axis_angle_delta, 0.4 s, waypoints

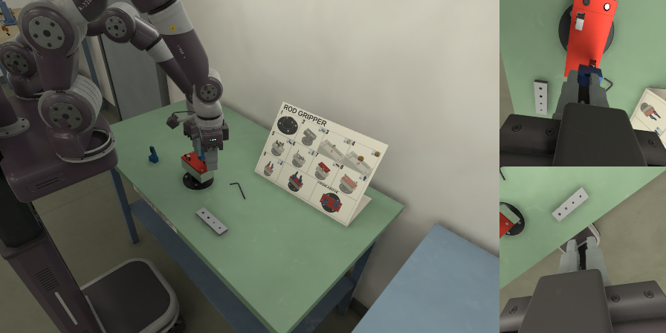R 312 -338 1086, 0 1 -100, -44 -90 -1, 13. L 423 -115 957, -1 0 -100, 100 2 -1, 16. Base. Camera -69 -892 1602, 54 57 -62, 74 -67 3

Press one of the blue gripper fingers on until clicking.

right position: 0.0 0.0 0.0
left position: -0.1 0.0 -0.2; rotation: 0.04 -0.36 0.93 0.8; gripper: 0.0
base: 0.0 0.0 0.0
